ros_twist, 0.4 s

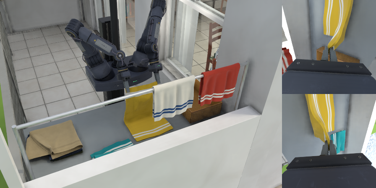R 444 -108 1057, 51 0 -86, 86 1 51, 4. L 443 111 1056, 50 0 -86, -86 -2 -50, 4. Base. Camera 1813 -652 2143, -72 34 -60, 42 91 0

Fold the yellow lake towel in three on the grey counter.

right_twist: {linear: {x: -0.065, y: -0.001, z: -0.066}, angular: {x: 0.00, y: 0.15, z: -0.01}}
right_gripper: {position: 0.005}
left_twist: {linear: {x: -0.065, y: 0.000, z: -0.064}, angular: {x: -0.01, y: 0.14, z: -0.01}}
left_gripper: {position: 0.000}
cmd_vel: {linear: {x: 0.000, y: 0.000}, angular: {z: 0.000}}
